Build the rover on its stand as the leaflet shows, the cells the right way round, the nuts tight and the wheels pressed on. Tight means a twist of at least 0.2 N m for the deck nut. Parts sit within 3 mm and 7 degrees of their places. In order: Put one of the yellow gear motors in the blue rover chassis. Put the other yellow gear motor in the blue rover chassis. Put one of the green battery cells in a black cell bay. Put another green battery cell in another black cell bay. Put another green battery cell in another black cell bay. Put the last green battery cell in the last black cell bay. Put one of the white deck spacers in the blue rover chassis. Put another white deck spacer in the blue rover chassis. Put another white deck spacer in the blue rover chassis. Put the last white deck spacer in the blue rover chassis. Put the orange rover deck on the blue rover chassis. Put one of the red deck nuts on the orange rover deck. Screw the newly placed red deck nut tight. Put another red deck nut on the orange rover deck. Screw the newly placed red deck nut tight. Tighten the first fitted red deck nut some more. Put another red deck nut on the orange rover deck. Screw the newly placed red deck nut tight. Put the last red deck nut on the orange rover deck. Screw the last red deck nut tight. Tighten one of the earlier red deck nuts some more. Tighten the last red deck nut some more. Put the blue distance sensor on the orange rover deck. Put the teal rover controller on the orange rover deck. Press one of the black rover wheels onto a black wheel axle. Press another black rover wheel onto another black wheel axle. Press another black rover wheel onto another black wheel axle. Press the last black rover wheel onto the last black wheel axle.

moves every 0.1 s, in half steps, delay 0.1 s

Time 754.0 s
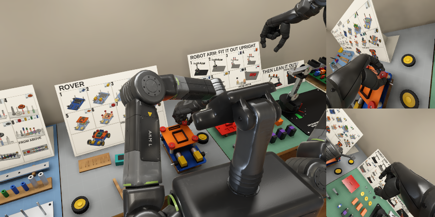C540 R595588441501600499433502574017t515524624i515569626m506544574r490540566l479540559e646599391 L520664424499600500593500463017t515471624i524439625m507439625r490459559l479461554e484589372

L499498497500560500500e425538510
L498498499501572498500
L499498497501580498500r500499498l500499499
L499498497500580500500
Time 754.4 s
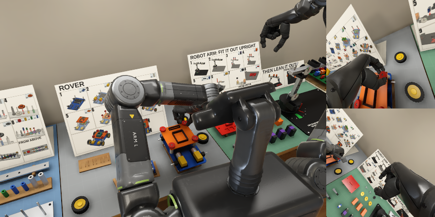C540 R595588441501600499433502574017t515524624i515569626m506544574r490540566l479540559e646599391 L521664425500600500570500429017t516471624i524439625m507440625r490459557l479460552e472594373

L501498498500580500500
L501496498501580498500
L499496497501580498500e428518474
L499496497501582498500
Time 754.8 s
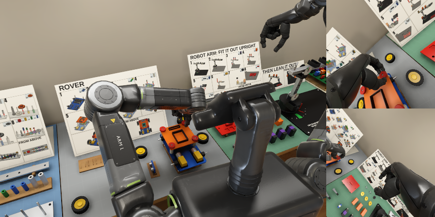C540 R595588441501600499433502574017t515524624i515569626m506544574r490540566l479540559e646599391 L521664425500600500523500403017t516471624i524439625m507439625r490458556l478459551e457597369

L499496497500582500500
L499496497500582500500e443534480
L499496497501582498500t499489497r499499500l500499499
L499496497501580498500
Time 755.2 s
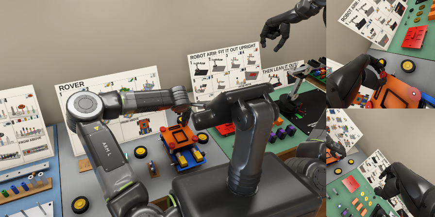C540 R595588441501600499433501574017t515524624i515569626m506544574r490540566l479540559e646599391 L521664425499600500468500405017t516471624i524439625m507440625r490458556l478459551e445602365

L497498497499580497500
L499498497498580499500
L499498497500582500500
L500498496500582500500e507556520
